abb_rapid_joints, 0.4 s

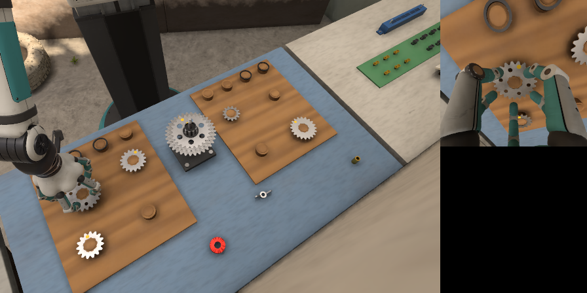R joints 22 55 90 0 35 -51, 593 -219 54, 0 0 -100, 88 47 0, 67, tips 0 -42 147, 39 -13 146, 24 34 147, -24 34 146, -39 -13 147. Torso joints 805. Base. Camera 942 21 770, -43 20 -88, 33 94 5
MoveAbsJ [22.4,54.8,90.1,0.1,35.1,-50.6], vmax, fine, tool0;
g_MoveTo 67.4;
Set_thumb [0.0,-42.1,146.6];
Set_index [39.5,-13.0,146.4];
Set_middle [24.0,33.6,146.6];
Set_ring [-24.4,33.7,146.5];
Set_little [-39.3,-12.8,147.0];
Set_torso [805.0];
Set_base [0.0,0.0,0.0];

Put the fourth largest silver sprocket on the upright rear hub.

g_MoveTo 100.1;
Set_thumb [0.0,-59.5,146.6];
Set_index [56.3,-18.3,146.5];
Set_middle [34.5,48.4,146.6];
Set_ring [-35.0,47.6,146.5];
Set_little [-56.4,-18.7,146.5];
Set_base [-0.1,0.0,0.0];
